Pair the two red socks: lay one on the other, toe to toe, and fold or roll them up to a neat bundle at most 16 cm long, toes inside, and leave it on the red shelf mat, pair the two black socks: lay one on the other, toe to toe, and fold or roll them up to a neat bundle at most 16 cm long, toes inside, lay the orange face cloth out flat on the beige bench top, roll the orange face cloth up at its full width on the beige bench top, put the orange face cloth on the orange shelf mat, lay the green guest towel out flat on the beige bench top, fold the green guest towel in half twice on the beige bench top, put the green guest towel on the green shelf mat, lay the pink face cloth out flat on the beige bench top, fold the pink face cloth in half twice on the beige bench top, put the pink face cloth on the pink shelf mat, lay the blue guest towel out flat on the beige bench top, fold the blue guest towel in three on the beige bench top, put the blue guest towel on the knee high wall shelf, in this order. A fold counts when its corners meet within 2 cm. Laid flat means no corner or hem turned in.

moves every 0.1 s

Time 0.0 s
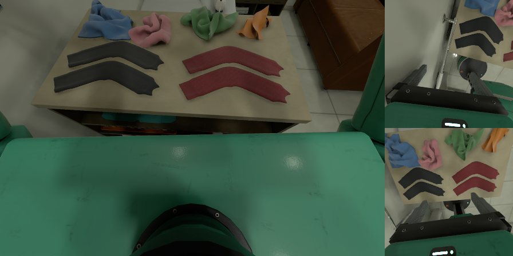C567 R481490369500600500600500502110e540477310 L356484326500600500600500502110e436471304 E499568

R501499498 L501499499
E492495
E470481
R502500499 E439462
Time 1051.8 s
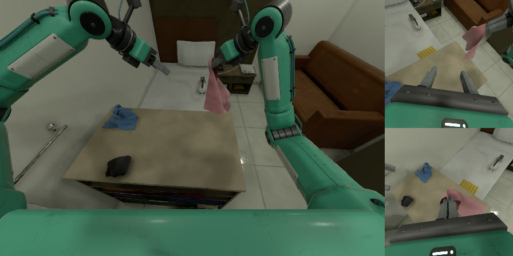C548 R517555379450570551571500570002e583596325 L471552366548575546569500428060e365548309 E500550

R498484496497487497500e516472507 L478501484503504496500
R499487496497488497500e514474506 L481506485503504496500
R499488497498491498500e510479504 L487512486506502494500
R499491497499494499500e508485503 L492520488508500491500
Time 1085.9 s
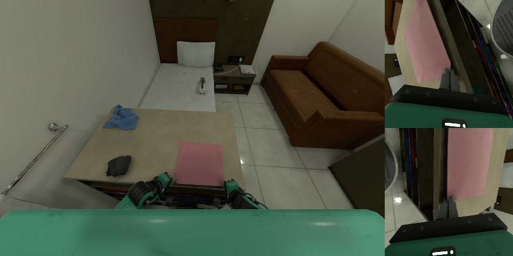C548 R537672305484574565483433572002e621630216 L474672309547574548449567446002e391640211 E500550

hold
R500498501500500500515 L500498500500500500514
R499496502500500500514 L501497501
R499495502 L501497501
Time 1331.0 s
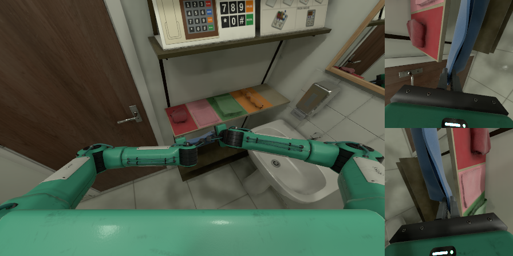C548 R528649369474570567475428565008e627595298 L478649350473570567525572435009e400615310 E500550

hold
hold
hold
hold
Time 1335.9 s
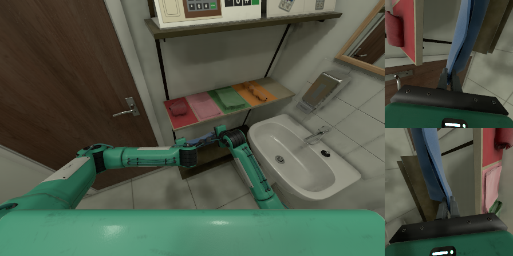C548 R528651369474570567475428565008e582649257 L479652350474570567525572435009e400614310 E500550

R500518499e500519502 L500518499e499520500
R500518499e500520502 L500518498e499519500
R500519499e500520502 L500520499e499520500
R500518499e500520502 L500518499e499520500
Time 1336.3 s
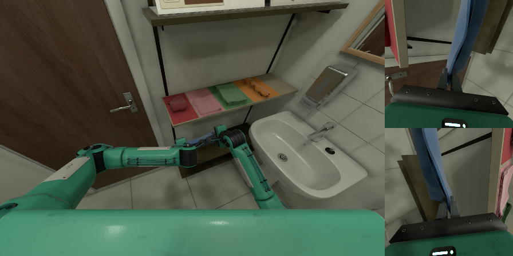C548 R528651370474570567475428565008e582649257 L479652350474570567525572435009e400614310 E500550

R499519499e500520502 L499519499e499520500
R499519499e500520502 L500519499e499520500
R500520499e500520501 L500520499e500520500
R500519499e500520501 L500519499e500520500
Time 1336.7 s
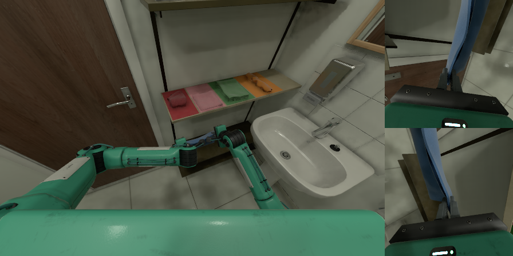C548 R528651370474570567475428565008e582649257 L479652350474570567525572435009e400614310 E500550

R500519499e500520502 L500519499e499520500
R500518499e500520502 L500518499e499520500
R500518499e500520502 L500518499e499519500
R500518499e500520502 L500518499e499519500
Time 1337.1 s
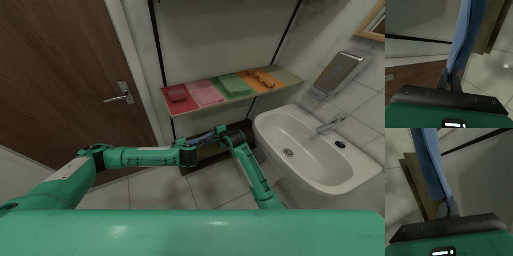C548 R528651370474570567475428565008e582649257 L479651350474570567525572435009e400614310 E500550

R500520499e501520501 L500521499e499520500
R500521499e501520501 L500521499e499521500
R500520499e500520501 L500519499e499521500
R500519499e500520502 L500518499e499520500
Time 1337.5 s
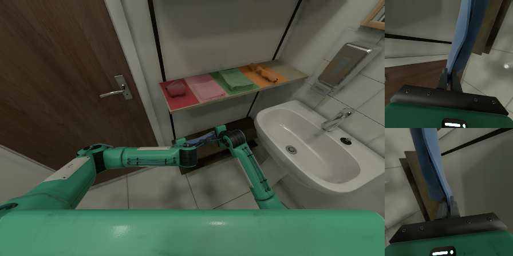C548 R528651370474570567475428565008e582650257 L479651350474570567525572435009e400615310 E500550

R500518499e500520502 L500519499e499520500
R500518499e500520502 L500519499e499520500
R500520500e500520501 L500520499e499520500
R500520500e500520501 L500520499e499520500
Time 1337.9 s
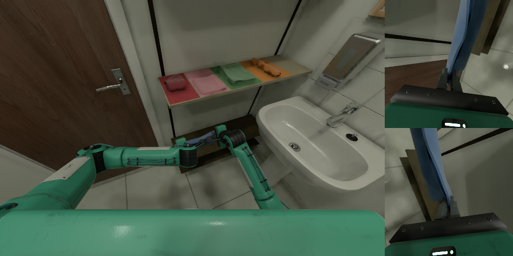C548 R528651370474570567475428565008e582649257 L479651350474570567525572435009e400614310 E500550

R500519499e500520501 L499519500e499520500
R500519499e500520501 L499519500e499520500
R500519499e500520501 L500519499e500520500
R500519499e500520501 L500519499e500520500
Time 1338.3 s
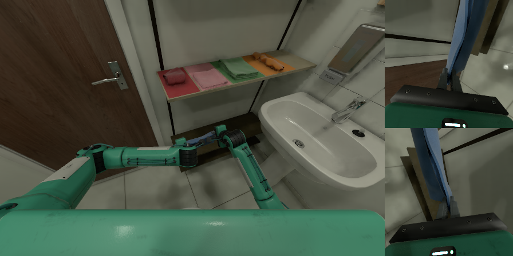C548 R528651370474570567475428565008e582649257 L479651350474570567525572435009e400614310 E500550

R500518499e500520502 L500518499e500520500
R499520499e501520501 L500520499e499521500
R499519499e501520501 L500520499e500520500
R500519499e500520501 L500519499e500520500
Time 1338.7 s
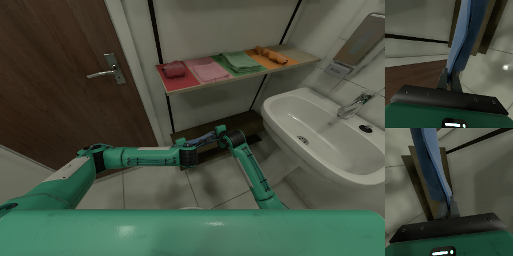C548 R528651370474570567475428565008e582650257 L478652350474570567525572435009e400615310 E500550

R500518499e500520501 L500518499e499520500
R500519499e500520501 L500519499e499520500
R500519500e500520501 L500519499e499520500
R500519500e500520501 L500519500e499520500
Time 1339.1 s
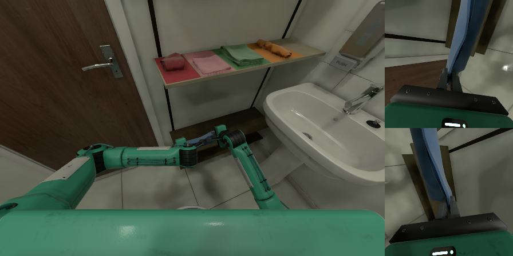C548 R528651370474570567475428565008e582649257 L479651350474570567525572435009e400614310 E500550

R500519499e500520501 L500519500e499520500
R500518499e501520501 L500518499e499520500
R500516499e500520502 L500516499e499519501
R500513499e500520504 L500514499e499518502
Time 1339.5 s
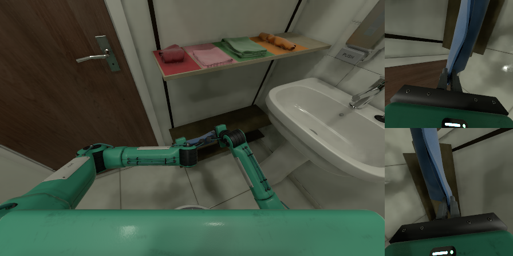C548 R528650370474570567475428565008e582650258 L479651350474570567525572435009e400615310 E500550

R500511500e500515503 L500511499e499514501
R500507500e500509502 L500507499e499509500
R500503499e500504501 L500503500e499505500
hold
